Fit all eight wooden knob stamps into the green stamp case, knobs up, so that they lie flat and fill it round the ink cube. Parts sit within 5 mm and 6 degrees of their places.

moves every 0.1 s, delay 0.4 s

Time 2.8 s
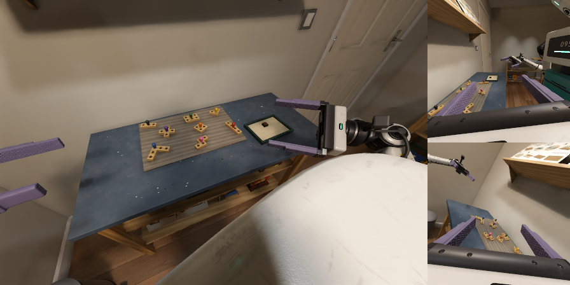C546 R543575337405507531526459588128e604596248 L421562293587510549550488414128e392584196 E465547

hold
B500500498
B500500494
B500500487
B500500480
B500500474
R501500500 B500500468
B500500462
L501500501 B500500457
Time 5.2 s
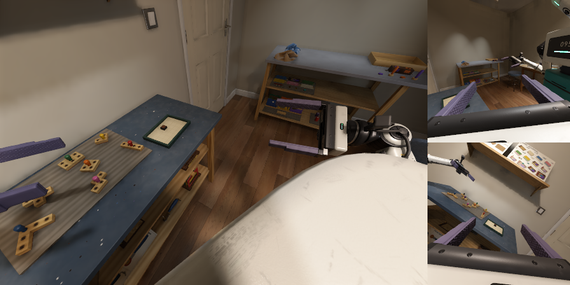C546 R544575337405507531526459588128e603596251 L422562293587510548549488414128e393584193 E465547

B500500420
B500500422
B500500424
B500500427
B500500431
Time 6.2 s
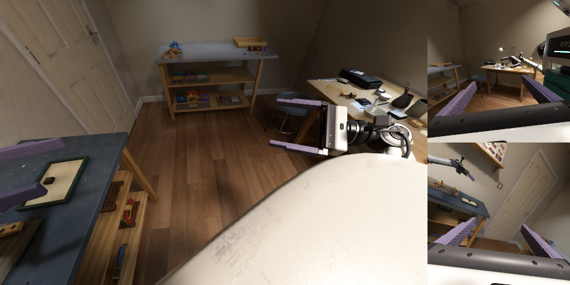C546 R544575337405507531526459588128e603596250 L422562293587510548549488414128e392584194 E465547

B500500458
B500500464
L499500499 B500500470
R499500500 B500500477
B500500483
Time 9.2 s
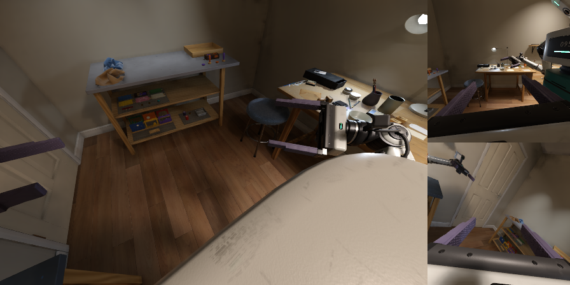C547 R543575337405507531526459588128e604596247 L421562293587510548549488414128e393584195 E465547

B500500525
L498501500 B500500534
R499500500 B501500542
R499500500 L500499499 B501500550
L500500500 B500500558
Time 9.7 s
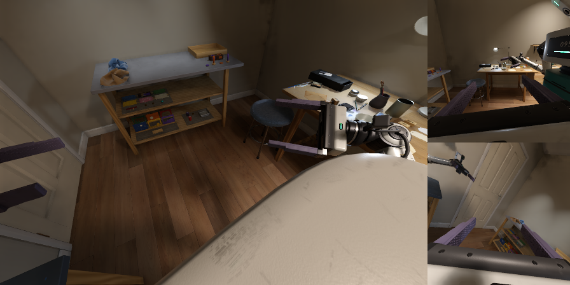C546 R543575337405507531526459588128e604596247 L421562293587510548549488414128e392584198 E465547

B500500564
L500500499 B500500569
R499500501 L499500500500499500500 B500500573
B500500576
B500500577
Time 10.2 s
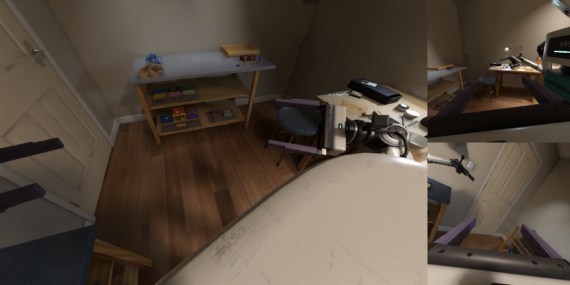C546 R543575337405507531526459588128e604596246 L421562292587510548549488414128e391584199 E465547

B500500578
B500500578
B500500576
B500500573
R501500500500500500500 B500500569
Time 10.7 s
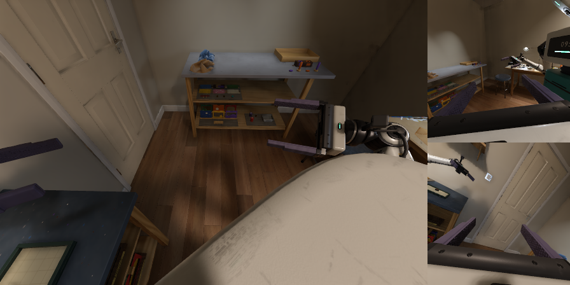C546 R543575338405507531526459588128e604596245 L421561292586510549550488414128e391584199 E465547

B500500564
B500500557
L501500500 B500500550
L501500500500501500500 B500500543
B500500534
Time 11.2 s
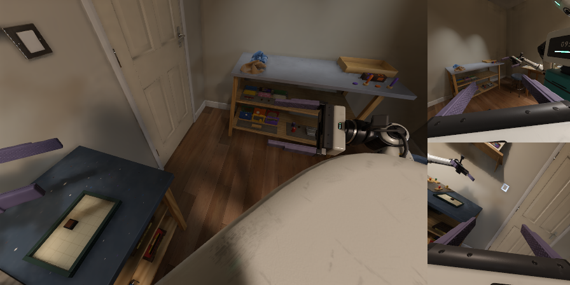C546 R543575338405507531526459588128e604596246 L421561292586510549550488414128e391584198 E465547

R501500499 L501500501 B500500525
B500500515
R501500500
hold
hold
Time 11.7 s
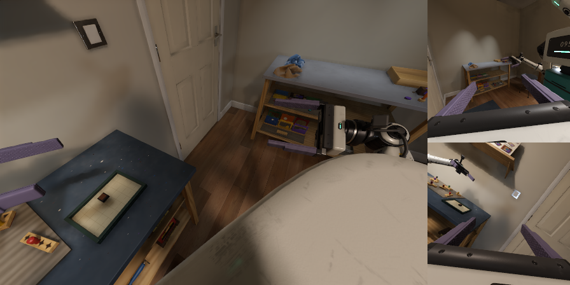C546 R543575338405507531526459588128e604596248 L421562292587510549550488414128e392584196 E465547

hold
hold
E507500
E527500
E558499
E591498
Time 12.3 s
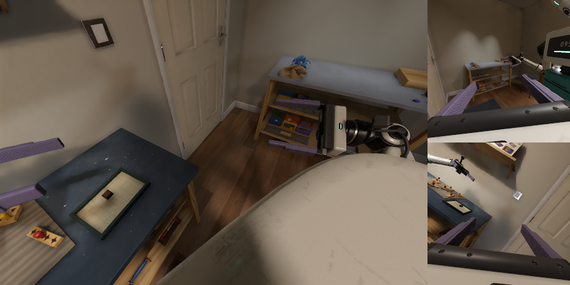C546 R543575337405507531526459588128e604596248 L421562292587510549550488414128e392584196 E465547

E618498
E637498
E644498
E640497
E624498
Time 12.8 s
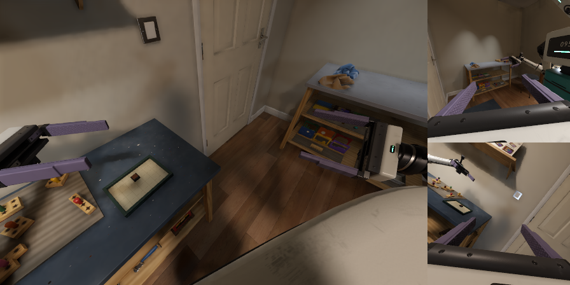C546 R571575322417507555548459577128e604596219 L441562312597510523524488404128e387585227 E480546

E598498
E564499
hold
hold
hold
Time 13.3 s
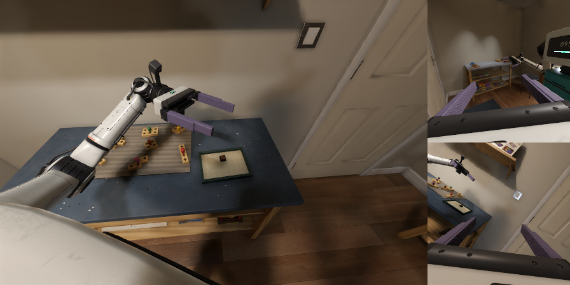C546 R613575257471507595587459529128e574597156 L506562331590510457458488410128e410585300 E520546

hold
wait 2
L498501501500500500460
L489505504501497501460
L479509507502494502460
L472512509503493502500
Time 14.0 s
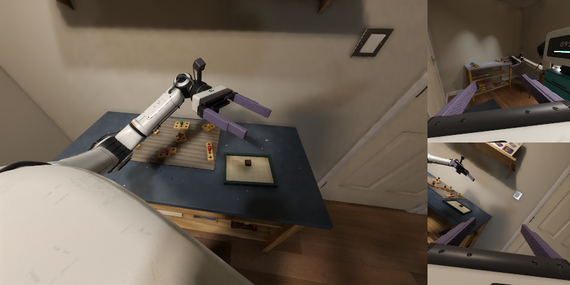C545 R616575231493507600591459509128e556597142 L528562327578510438439488422128e428585318 E533546

L468513512503493502460
L462515514503491503460
L457517514503490504466
L455518514504490504500
L456518515504490504500
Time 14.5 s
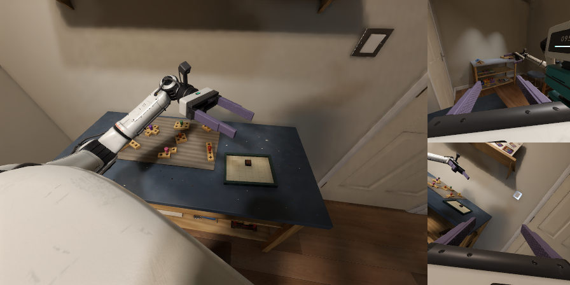C545 R616575231493507600591459509128e556597142 L518566331583514446447489416088e418584315 E533546

L456518516503489504500
L455518516503489505500
L455518516503490505500
L455518517502490505500
L454519516502489505500
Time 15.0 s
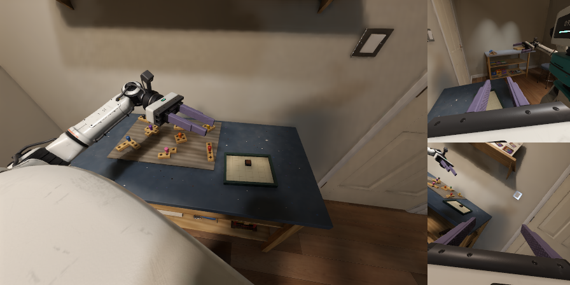C545 R616575231493507600591459509128e556597142 L494576339591523465466492406046e396579302 E533546

L453520515502489505500
L453521516502489505500
L454521517501489505500
L454520516501489506500
L453520516501489506500
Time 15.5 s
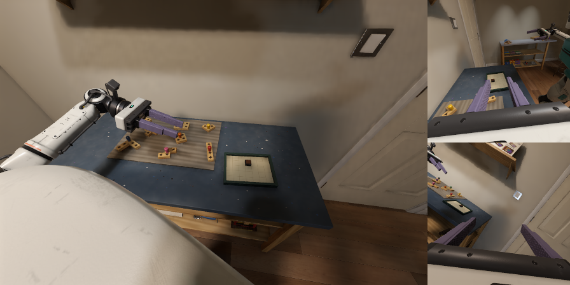C545 R616575231493507600591459509128e556597142 L468585347593533487487495401046e385577287 E533546

L453520516501489506500
L453520516500489506500
L452519516500489506500
L452519516500489506500
L453520516500488505500
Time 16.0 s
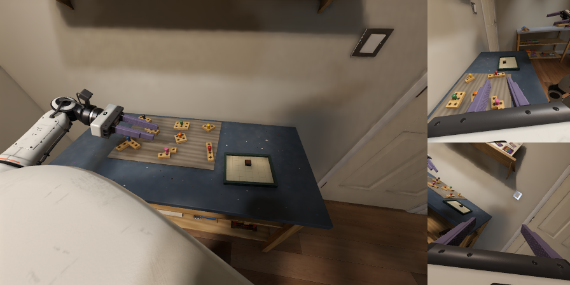C545 R616575231493507600591459509128e556597142 L442596356590543507509498400046e383578277 E533546

L453520517499488505500
L454520516499489506500
L458518515499490506500
L467515511499492505500
L477511508500494503500
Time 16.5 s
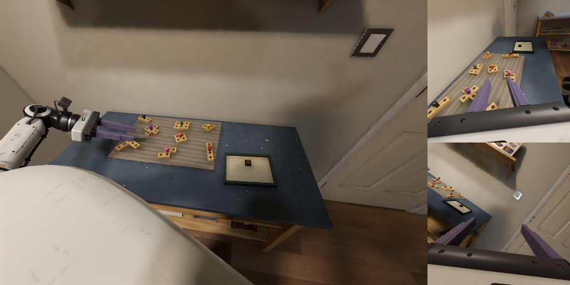C545 R616575231493507600591459509128e556597142 L418605363583551524528500404046e381577275 E533546

L480509507500495503500
L481508507499495503500
L489505505
hold
L500500500
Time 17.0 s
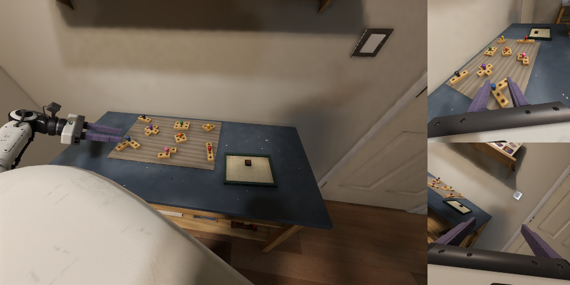C545 R616575231493507600591459509128e556597142 L398613370573557536543502410046e380574278 E533546

hold
L501501500
L506506504
L512512507
L515516509
L515516510
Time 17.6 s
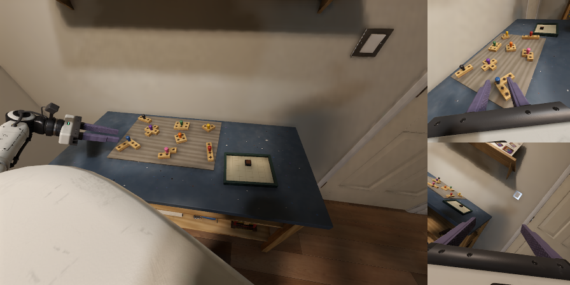C545 R616575231493507600591459509128e556597142 L393616372570560539547502412046e380573279 E533546

L511512508
L506507504
L503503502
hold
L500500500
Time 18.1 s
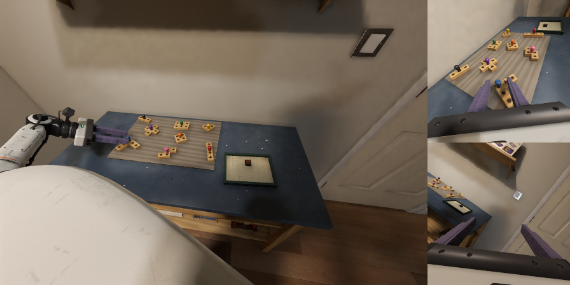C545 R616575231493507600591459509128e556597142 L399622375570560539547502412046e382576282 E533546

hold
L500500500500500500460
L500500500500500500460
L500500500500500500460
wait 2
L500500500500500500475
hold
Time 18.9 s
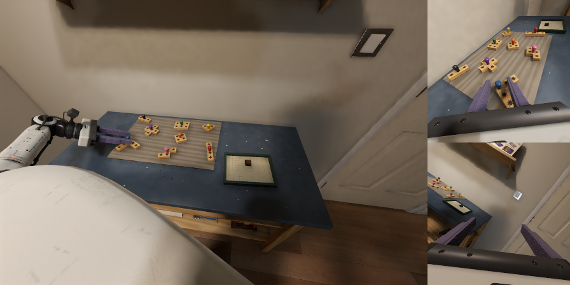C545 R616575231493507600591459509128e556597142 L400624377570560539547502412046e383576283 E533546

hold
L500499500
L500492500
L500483500
L500476500
L500474500
L500479499
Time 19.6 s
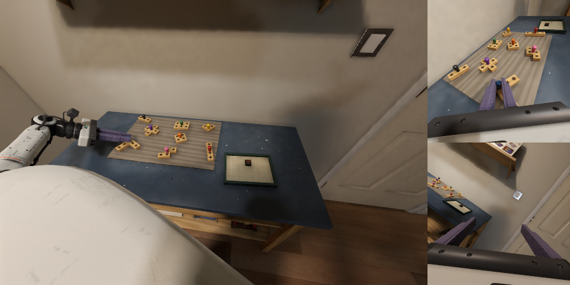C545 R616575231493507600591459509128e556597142 L400624377570560539547502412016e383576283 E533546

L501487499
L501494500
hold
hold
hold
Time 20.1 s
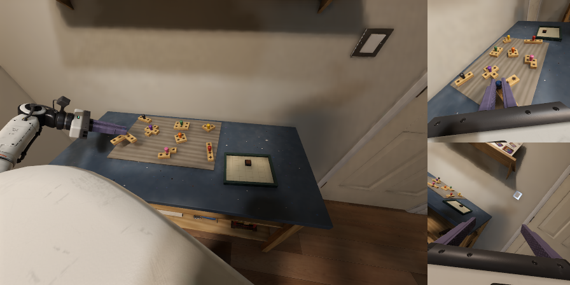C545 R616575231493507600591459509128e556597142 L400612376570560539547502412016e381573281 E533546

L508500500500498500500
L519501501500495500500
L529501501500491500500
L537500500500489499500
L539500500501488499500
L539502501501488500500
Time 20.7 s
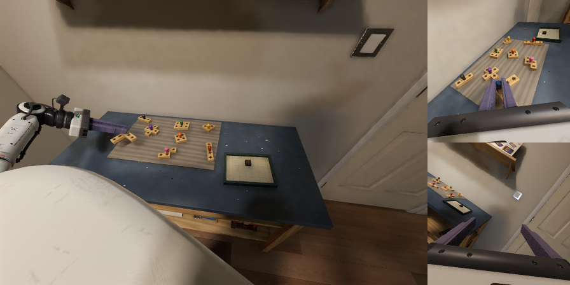C545 R616575231493507600591459509128e556597142 L402611376570560540548502412016e380573279 E533546

L538505501500489500500
L534507500500491499500
L527512500500493499500
L519517500500494499500
L510519500
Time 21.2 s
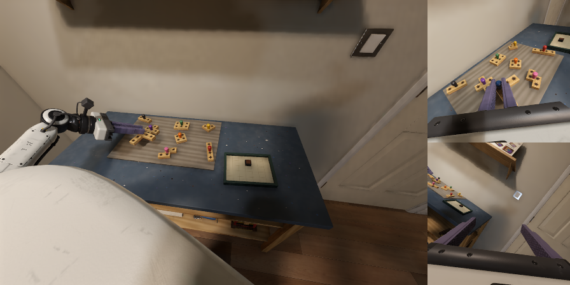C545 R616575231493507600591459509128e556597142 L422612377560560553565503424016e381580266 E533546

L503519499
L500515499
L500510500
hold
L500501500
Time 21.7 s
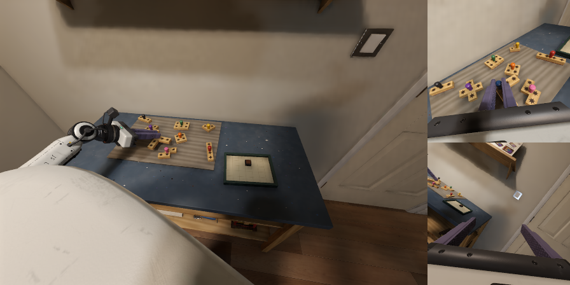C545 R616575231493507600591459509128e556597142 L435618377553559561574502433016e382582263 E533546

hold
hold
L500501500500500501522
hold
hold
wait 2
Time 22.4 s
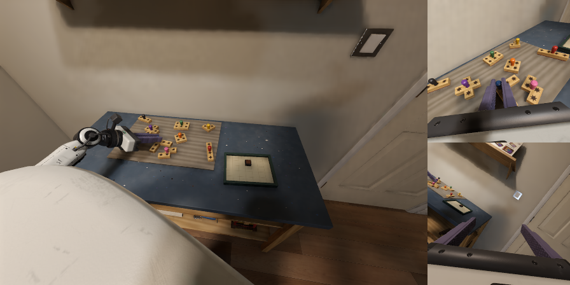C545 R616575231493507600591459509128e556597142 L435624377553559561574502433016e384584263 E533546

hold
L500499500500502500500
L500499499500505500500
L500498499500509500500
L501498499500513500500
L501498499500515500500
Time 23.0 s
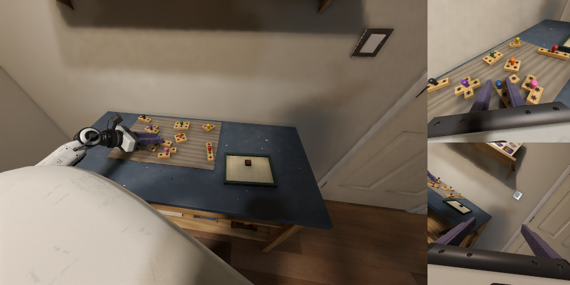C545 R616575231493507600591459509128e556597142 L435624377553559561574502433038e383584263 E533546

L501498499500516500500
L501499499499516500500
L501500499499516500500
L501501499500517500500
L501501499500517500500
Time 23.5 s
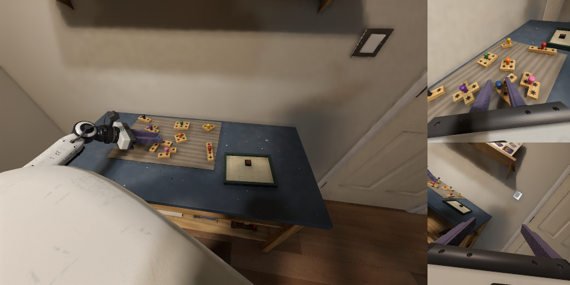C545 R616575231493507600591459509128e556597142 L435623377563559549560503420038e384583269 E533546

L500501499500515500500
L500502499500513500500
L500502499500510500500
L500501499500507501500
L500501500500504501500
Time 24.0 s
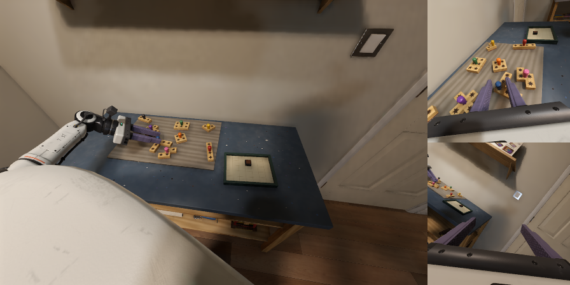C545 R616575231493507600591459509128e556597142 L436623376575559529534502406038e386580284 E533546

hold
hold
L500500500500500500500
hold
hold
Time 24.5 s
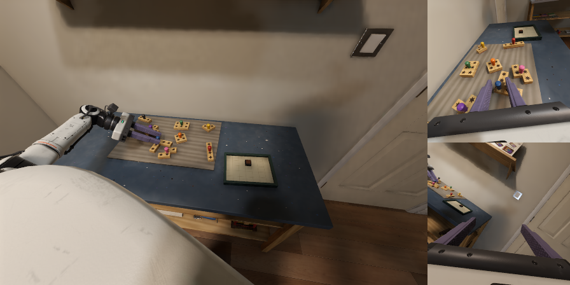C545 R616575231493507600591459509128e556597142 L436624376579559513515502401038e389577294 E533546

L500500500500500500462
hold
hold
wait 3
L500496500
L500488500
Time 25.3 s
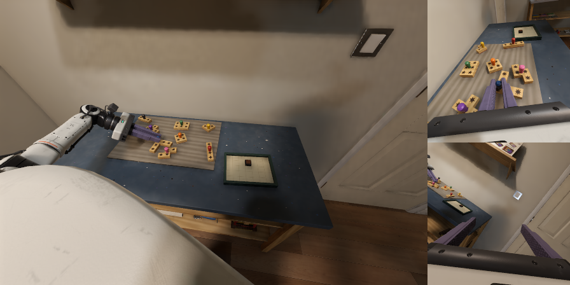C545 R616575231493507600591459509128e556597142 L436624376579559512514502401016e389577294 E533546

L500480500
L500474500
L500476500
L500483500
L500491499
L500496500
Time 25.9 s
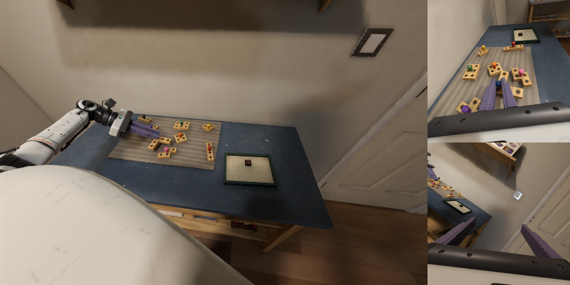C545 R616575231493507600591459509128e556597142 L436619376579560513514502401016e388575293 E533546

hold
hold
hold
L510498497
L522497494500499500500
L535497492500498500500
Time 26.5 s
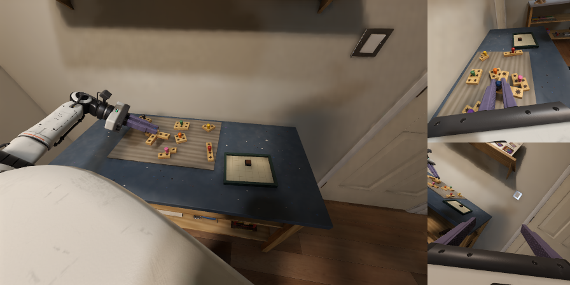C545 R616575231493507600591459509128e556597142 L436611376579559512514502401016e386572293 E533546

L544497490500497499500
L548497489500497499500
L548497489500497500500
L549497489500497500500
L550498489500497499500
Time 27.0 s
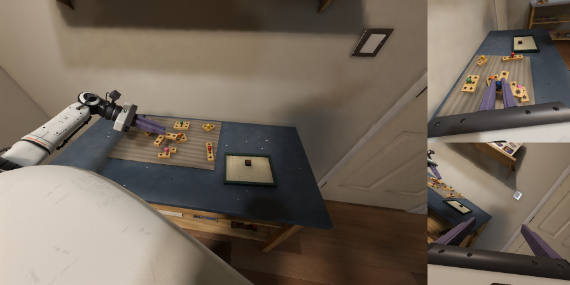C545 R616575231493507600591459509128e556597142 L448610374579560514516502401016e385574290 E533546

L549498489500497499500
L549499488e507502510
L550500488501498500500e509503513
L550501489501497500500e512504516
L550501488500497499500e516508516
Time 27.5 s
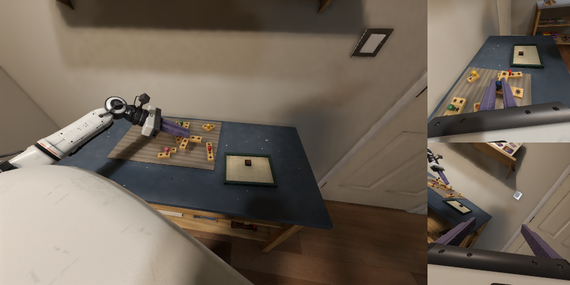C545 R616575231493507600591459509128e556597142 L475609368578560519522502402016e386576289 E533546

L549502489500497499500e522516515
L548502490500497500500e528522514
L546502490500497500500
L540502492
L532502493500498499500
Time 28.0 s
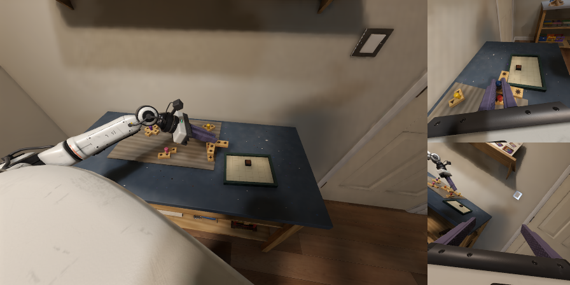C545 R616575231493507600591459509128e556597142 L503609361577559523527502404016e392578297 E533546

L522502495
L514501496
L506500499
hold
hold
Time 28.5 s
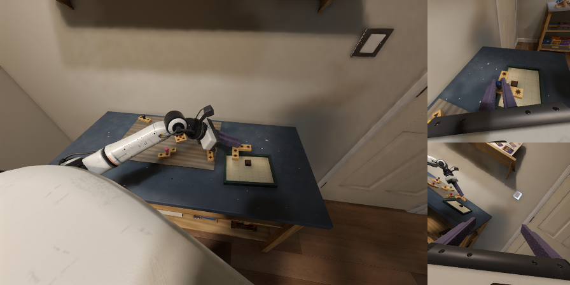C545 R616575231493507600591459509128e556597142 L523611357576559526531502405016e408589303 E533546

L511501498500499500500
L523503495500498500500
L532505494500498500500
L534509493500498500500
L526516494501498500500
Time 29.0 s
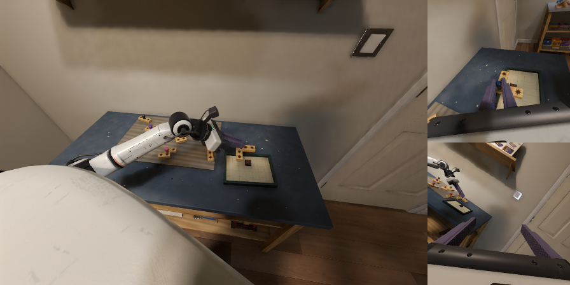C545 R616575231493507600591459509128e556597142 L527611356576559527531502405016e411591304 E533546

L516521496
L507518498
L501512500
hold
hold
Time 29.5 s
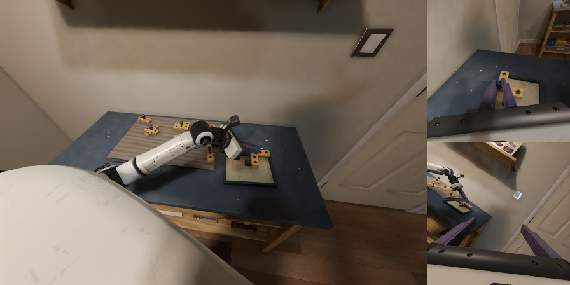C545 R616575231493507600591459509128e556597142 L543617353575559529535503406016e425599304 E533546

L500500500
hold
L500500501
L500500501
L500501501499500500500
L500503501
L500504501
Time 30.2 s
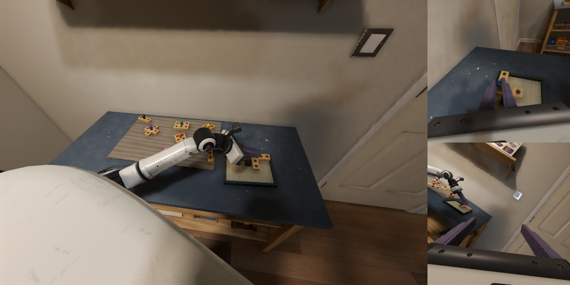C545 R616575231493507600591459509128e556597142 L544621353575559530535503406016e427601302 E533546

L500503500
hold
hold
hold
L500501501
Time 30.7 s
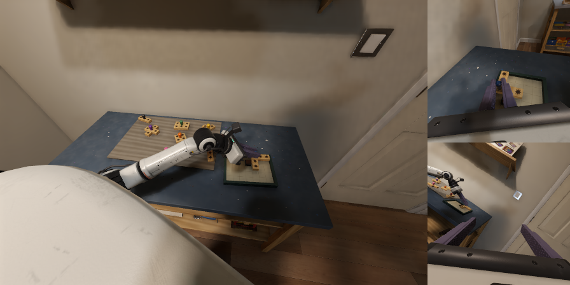C545 R616575231493507600591459509128e556597142 L544623353575559529535502406016e427601302 E533546

L501502502
L501503501
L500503500
L499502500
hold
hold
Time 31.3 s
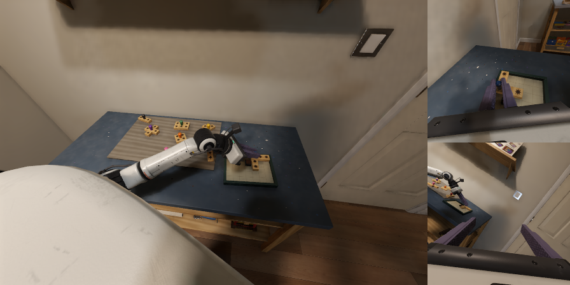C545 R616575231493507600591459509128e556597142 L544623354575559529534502406016e427601302 E533546

L500501500500500500530
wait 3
L500501500
hold
L500495500
L500485500
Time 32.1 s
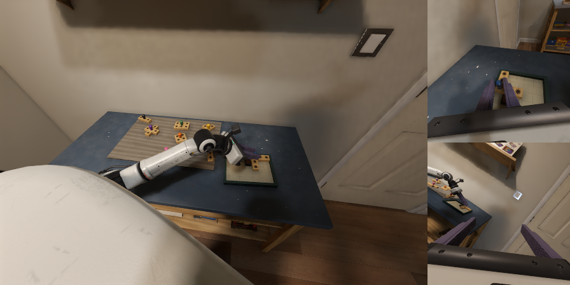C545 R616575231493507600591459509128e556597142 L544624354575559529535502406034e427601301 E533546

L493479502500498502500
L481478503499494504500
L469483503498490506500
L461491503496488507500
L457497504496487507500
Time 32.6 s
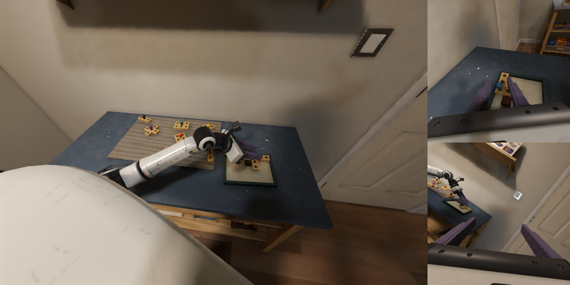C545 R616575231493507600591459509128e556597142 L544620354575559529535502406046e427601302 E533546

L456502504496486507500
L456504503495486507500
L455504503494486507500
L456503504494486507500
L458503503494487507500
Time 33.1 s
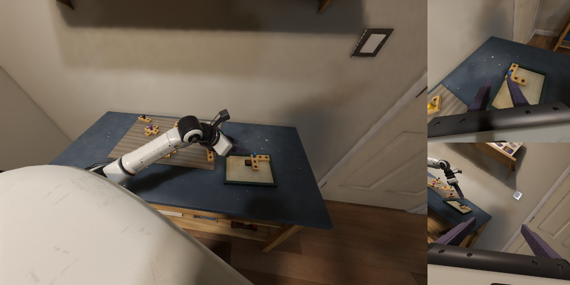C545 R616575231493507600591459509128e556597142 L524614355561569540553502415046e419597302 E533546

L463504502495488506500
L469504502496490505500
L477502502496493503500
L486501501497496502500
L492501501499497502500
